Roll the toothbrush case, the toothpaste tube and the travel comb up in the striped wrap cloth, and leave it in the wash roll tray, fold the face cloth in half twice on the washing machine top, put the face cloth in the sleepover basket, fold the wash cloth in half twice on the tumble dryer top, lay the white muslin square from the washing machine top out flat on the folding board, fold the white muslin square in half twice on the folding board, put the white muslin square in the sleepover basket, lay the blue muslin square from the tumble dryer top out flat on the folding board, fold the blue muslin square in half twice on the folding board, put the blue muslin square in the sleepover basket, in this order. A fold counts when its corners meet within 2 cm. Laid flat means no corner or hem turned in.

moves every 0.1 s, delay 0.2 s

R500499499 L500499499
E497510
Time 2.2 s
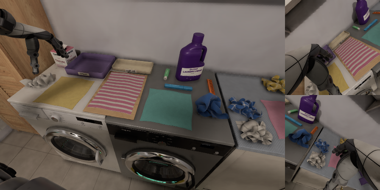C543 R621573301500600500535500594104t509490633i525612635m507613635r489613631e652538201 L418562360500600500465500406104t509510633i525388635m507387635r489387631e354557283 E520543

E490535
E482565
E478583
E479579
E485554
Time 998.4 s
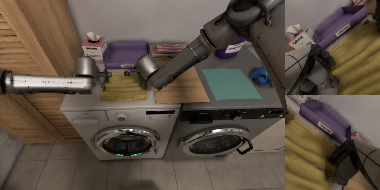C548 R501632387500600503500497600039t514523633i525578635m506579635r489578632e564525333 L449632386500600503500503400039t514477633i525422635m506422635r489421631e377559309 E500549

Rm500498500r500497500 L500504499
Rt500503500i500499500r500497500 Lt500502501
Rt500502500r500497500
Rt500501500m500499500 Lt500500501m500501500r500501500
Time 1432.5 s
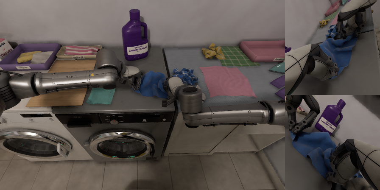C549 R533630368496593537488463592031t515527633i525573635m507574635r489574631e622581301 L491627374502600501424503435000t518453634i527448635m507448636r489448632e391573316 E500549

R498502494 Lt502479491
R499502498500500500500t500501500i500498500m500499500r500497500 Lt502479491
Rt501508498i499495499m500497499r500494500 Lt502479491
Rt500507499i499496500r500494500 Lt502479491
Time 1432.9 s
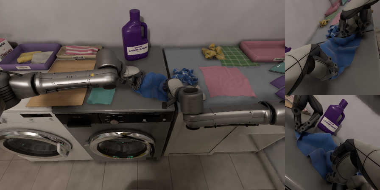C549 R532630365496594534486466593033t514525634i525574635m507574635r489575631e623580301 L491627374502600501424503435000t518453634i527448635m507448636r489448632e391573316 E500549

Rt500503500i500499500m500499500 Lt502479491
Rm500499500r500497500 L498498497500498500500t502479491
L495497494500494500500t502479491
Rt499498500m500499500r500498500 L493498491500490500500t502479491
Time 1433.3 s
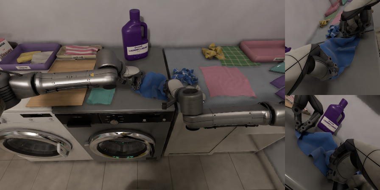C549 R532631365496594534487466593024t516532633i525570635m507572635r489569631e623581301 L491627373502600501424503435000t518453634i527448635m507448636r489448632e391573316 E500549

L492498490500489500500t502479491
L492498489500489500500t502480491e496505495
L492498489500489500500t502480492
Rt499498501 L492497490500488500500t502480492
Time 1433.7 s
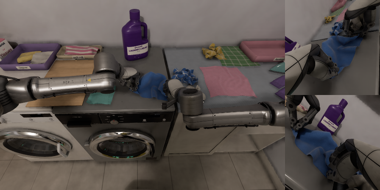C549 R532631365496594534487466593024t515531633i525571635m507571635r489566631e623581301 L488626370502600502434503425000t518453634i527448635m507449636r489448632e389575314 E500549

L492497490500488501500t502480492
L492498490500489501500t502480492
Rr500499500 L492498490500489500500t502480492
Ri500502500m500502500r500505500 L492498490500489500500t502480492
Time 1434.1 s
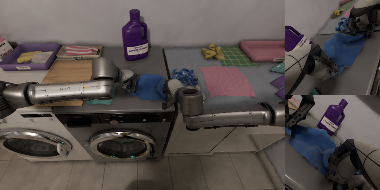C549 R532631365496594534487466593024t515531634i525571635m507571635r489566631e623581301 L484625366502600502448503415000t518453634i527447635m507449636r489448632e387578311 E500549

Rt499495500i500504500m500504500r500509500 L492497490500489501500t502480492
R500499499t499494501m500503501 L501500501500502500500t502480492
L505501504t502480492
Rt499495500 Lt502480492
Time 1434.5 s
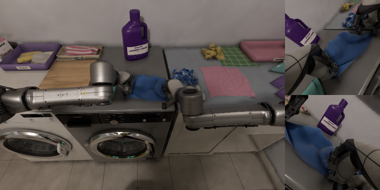C549 R532631365496594534487466593028t515530634i525574635m507574635r489573631e623581301 L481624363502600502461503408000t518453634i527447635m507449636r489448632e386581310 E500549

Lt502480492
Rt499495500 Lt502480492
Rt499496501 Lt502480492
Lt502480492
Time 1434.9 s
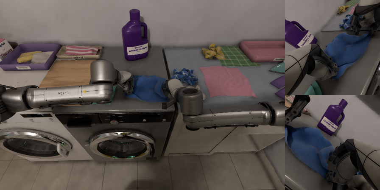C549 R532630365496594534487466593032t515527633i525575635m507574636r489575632e623581301 L483625364502600502455503411000t518453635i527447635m507449636r489448632e386580310 E500549

Lt502480492
Lt502480492
R499501499500497500500t499496501m500501500 Lt502480492
R499501499499492500500 Lt502480492
R499501499499489500500t499495501r500501500 Lt502480492
R499501499499488499500 Lt502480492
R499501498499488499500t499494501 Lt502480492
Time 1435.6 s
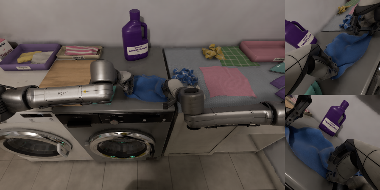C549 R531630365494594533482467592032t515527634i525575635m507575636r489575632e624580300 L483625364502600502455503411000t518453635i527447635m507449636r489448632e386580310 E500549

R499501498499488500500 Lt502480492
R499501498499487500500t499493501i500501501m500501500 Lt502480492
R499502499499487500500i500501500 Lt502480492
R498501499499488500500t499493500i500501500r500501500 Lt502480492
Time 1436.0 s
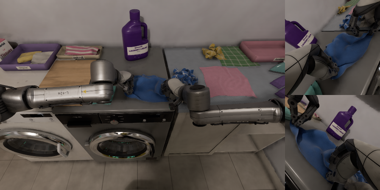C549 R530630364490595530466468588032t515527634i525575635m507575636r489576632e627575299 L483625364502600502455503411000t518453635i527447635m507449636r489448632e386580310 E500549

R499502498499488500500t499493500 Lt502480492
R499502498499487500500t499493500 Lt502480492
R499501499498487500500 Lt502480492
R498501499498488499500 Lt502480492
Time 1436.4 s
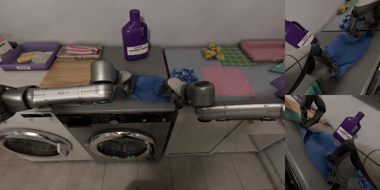C549 R529631364485595526450470581035t514525634i525576635m507576636r489577632e630571298 L483625364502600502455503411000t518453635i527447635m507449636r489448632e386580310 E500549

R498501499497489498500t499494501 Lt502480492
R498502499496491496500 Lt502480492
R498502500494493494500 Lt502480492
R498502500493495492500t499495501 Lt502480492
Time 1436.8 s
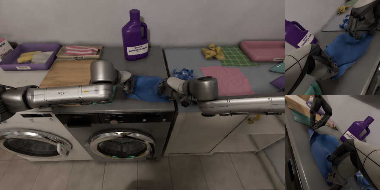C549 R528631364483596520436473572036t514524634i525576635m507576636r489577632e630564299 L483625364502600502455503411000t518453635i527447635m507449636r489448632e386580310 E500549

R498502500492495492500 Lt502480492
R498501500492495492500t499496501 Lt502480492
R498501500492495492500 Lt502480492
R498501500494496493500 Lt502480492
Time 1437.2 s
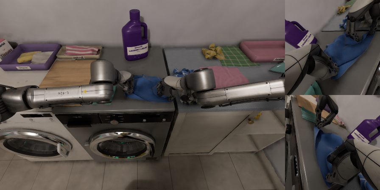C549 R528631364491599509428487568037t514523634i525576635m507576636r489577632e625551307 L483625364502600502455503411000t518453635i527447635m507449636r489448632e386580310 E500549

Rt500499500 Lt502480492
Lt502480492
Rt500501499 Lt502480492
Rt500503499 Lt502480492
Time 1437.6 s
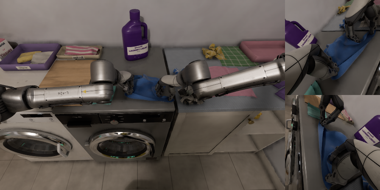C549 R528632363500600500424500565039t514521635i525576635m507576636r489577632e618540313 L483625364502600502455503411000t518453635i527447635m507449636r489448632e386580310 E500549

Lt502480492
Rt500503500 Lt502480492
R500501499 Lt502480492
R500502499t500501500 Lt502480492
R500503499 Lt502480492
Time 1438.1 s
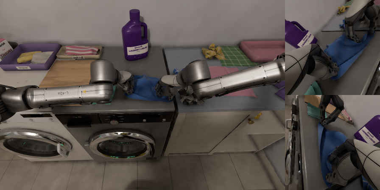C549 R528632363500600501424499565036t514524634i525576635m507576636r489577632e618541313 L483625364502600502455503411000t518453635i527447635m507449636r489448632e386580310 E500549

Ri500501501 Lt502480492
R500503499 Lt502480492
Lt502480492
Ri500502500 Lt502480492
Ri500503500 Lt502480492
Lt502480492
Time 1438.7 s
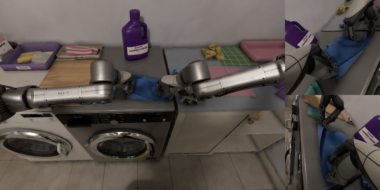C549 R527632364499600501424499565035t514525634i525575635m507576636r489577632e618541313 L483625364502600502455503411000t518453635i527447635m507449636r489448632e386580310 E500549

Lt502480492
Ri501503501 Lt502480492
Lt502480492
Lt502480492
Lt502480492
Ri500504501 Lt502480492
R500503498500500500500 Lt502480492
Lt502480492
R501503498500500500500t500501501 Lt502480492
Lt502480492
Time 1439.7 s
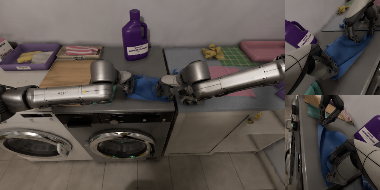C549 R527632364499600501424498565035t514525634i525576635m507576636r489577632e618542313 L483625364502600502455503411000t518453635i527447635m507449636r489448632e386580310 E500549

Ri501504501 Lt502480492
Lt502480492
Rt500499500 Lt502480492
Ri500501500 Lt502480492
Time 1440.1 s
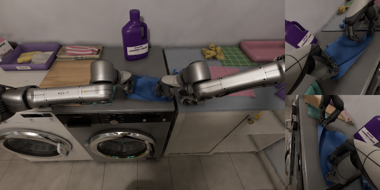C549 R528632364499600501424498564035t514526635i525578636m507576636r489577632e618542313 L483625364502600502455503411000t518453635i527447635m507449636r489448632e386580310 E500549

Lt502480492
Lt502480492
R500503499i500501500 Lt502480492
Rt500499500 Lt502480492
R501502498502500502500t500499499i500501500 Lt502480492
R502501497506500507500t500499499i500501500 Lt502480492
R503500497508501510500i500499500 Lt502480492
R504500497509501511500 Lt502480492
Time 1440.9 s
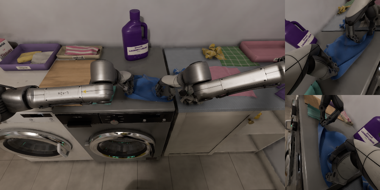C549 R528632363497600503423495564036t514525634i525578636m507576636r489577632e619542312 L483625364502600502455503411000t518453635i527447635m507449636r489448632e386580310 E500549

R504500497509501511500t500499500m500499499r500499500 Lt502480492
R504501497510501511500t500504500i500497499m500497499r500496500 Lt502480492
R503501498510501512500t500500501i500499500m500501500r500501500 Lt502480492
R503502497510501512500r500502500 Lt502480492
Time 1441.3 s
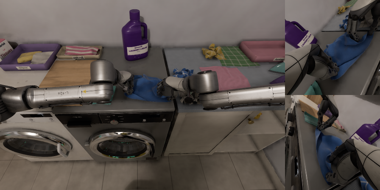C549 R528631363482597516426476563035t515525633i525577636m507576635r489576632e628557303 L483625364502600502455503411000t518453635i527447635m507449636r489448632e386580310 E500549

R503502497508499510500t499496501i500501500r500502500 Lt502480492
R502502498506496508500t499495501 Lt502480492
R500502498504492505500 Lt502480492
R500502498502489502500t499493501 Lt502480492
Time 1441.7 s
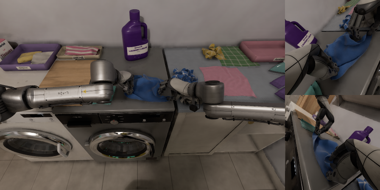C549 R529630363469591527431459559031t515529633i525576635m507577635r489577632e634573291 L482625364502600502455503411000t518453635i527447635m507449636r489448632e386580310 E500549

R499502499500487501500t499492502 Lt502480492
R499502498500486500500t498491502 Lt502480492
R500501498500486500500 Lt502480492
R500501498500486500500t498490501 Lt502480492
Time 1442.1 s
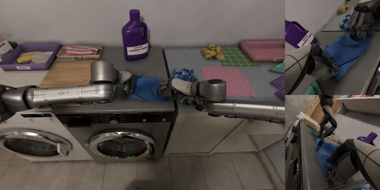C549 R528630362462589523423455546032t515528634i525576635m507577635r489577632e635573291 L483625364502600502455503411000t518453635i527447635m507449636r489448632e386580310 E500549

R500502498499486500500 Lt502480492
R500501498499486500500t498489501 Lt502480492
R500501497500486499500 Lt502480492
R500501497500486499500t498489501 Lt502480492
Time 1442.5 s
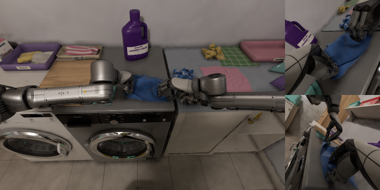C549 R528630361458590515415455529033t515528634i525576635m507577635r489577632e633564296 L483625364502600502455503411000t518453635i527447635m507449636r489448632e386580310 E500549

R500501498499486500500 Lt502480492
R500502498499486500500t498490501 Lt502480492
R500502498500489499500 Lt502480492
Lt502480492
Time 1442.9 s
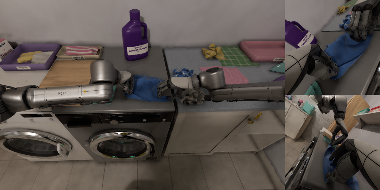C549 R528630360456590506411456512036t514525634i525576635m507577635r489577632e629559302 L483625364502600502455503411000t518453635i527447635m507449636r489448632e386580310 E500549

Lt502480492
Lt502480492
Lt502480492
R500502498499497499500t499496500m500499500 Lt502480492
R499502498499493497500 Lt502480492
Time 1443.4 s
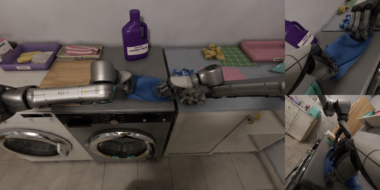C549 R528630360457590503410457505036t514525634i525576635m507577635r489577632e626557305 L483625364502600502455503411000t518453635i527447635m507449636r489448632e386580310 E500549

R498502497500490496500t500499500i500499500r500499500 Lt502480492
R498501496500490495500 Lt502480492
R498501497500492493500 Lt502480492
R497502497500496490500 Lt502480492
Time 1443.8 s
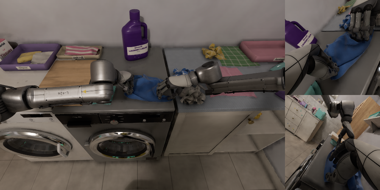C549 R528630359461592499408461496034t514525634i525576635m507576635r489576632e623554308 L483625364502600502455503411000t518453635i527447635m507449636r489448632e386580310 E500549

R497502498501499488500 Lt502480492
R497501498501500487500 Lt502480492
R496501498501500487500 Lt502480492
R496501499501500488500 Lt502480492
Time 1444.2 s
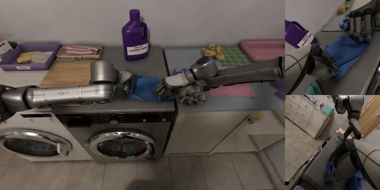C549 R527631358475597498404475491033t515527634i525575635m507576635r489576632e618547313 L483625364502600502455503411000t518453635i527447635m507449636r489448632e386580310 E500549

R497501499501500488500 Lt502480492
R497501499501499487500 Lt502480491
R498501499501499490500 Lt502480491
R499500499501500495500 Lt502480492
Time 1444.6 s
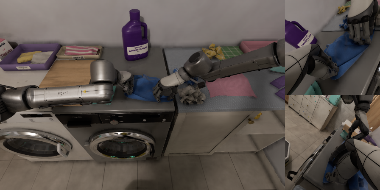C549 R527632358493600499401493490034t514525634i525575635m507576635r489576632e610537318 L483625364502600502455503411000t518453635i527447635m507449636r489448632e386580310 E500549

Rt500501500 Lt502480492
Lt502480492
Lt502480492
R499499499 Lt502480492
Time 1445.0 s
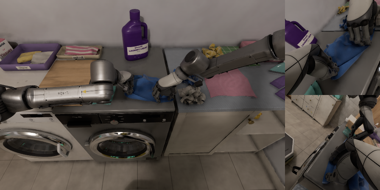C549 R527632358500600500400500490035t514525634i525575635m507576635r489576632e605531320 L483625364502600502455503411000t518453635i527447635m507449636r489448632e386580310 E500549

Lt502480492
R499501499 Lt502480492
R500502499 Lt502480492
R500503499 Lt502480492
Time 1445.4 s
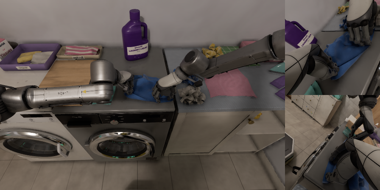C549 R526632358500600500400500490034t514525634i525575635m507576635r489576632e605531320 L483625364502600502455503411000t518453635i527447635m507449636r489448632e386580310 E500549

Rt500501500 Lt502480492
Lt502480492
Lt502480492
Lt502480492
Ri500501501 Lt502480492
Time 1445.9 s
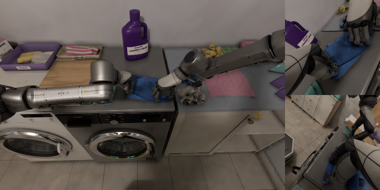C549 R526632359500600500400500490034t514525634i525575635m507575635r489576632e605532321 L483625364502600502455503411000t518453635i527447635m507449636r489448632e386580310 E500549

Lt502480492
Rt500502500 Lt502480492
R501503499 Lt502480492
Ri500502500 Lt502480492
Lt502480492
Lt502480492
Rt500503500i500499500m500499500r500497500 Lt502480492
Rt501507499i500496500m500498500r500494500 Lt502480492
R500503499500500501500t501512497i499493499m500497499 Lt502480492
Rt501516496i499490498m500495499r500496500 Lt502480492
